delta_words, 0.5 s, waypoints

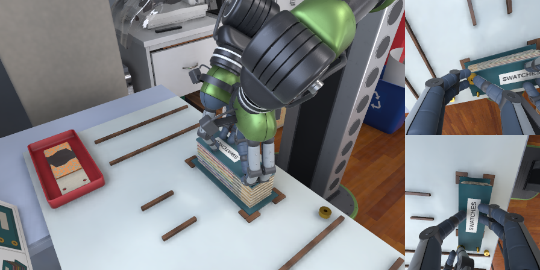R 27 348 450, 0 100 0, 69 0 72, 20, tips 0 -19 146, 12 18 147, -12 17 146. L 70 346 354, 1 100 -4, -26 4 97, 4, tips 0 10 143, 12 -12 146, -12 -12 146. Base. Camera 446, -2 60 80, 100 3 0

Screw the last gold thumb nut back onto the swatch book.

R right 0 close 1t500501500i500500499m500500500 L right 1 down 4 ccw 6 open 4t500503501i500499500m500499500 B500500500
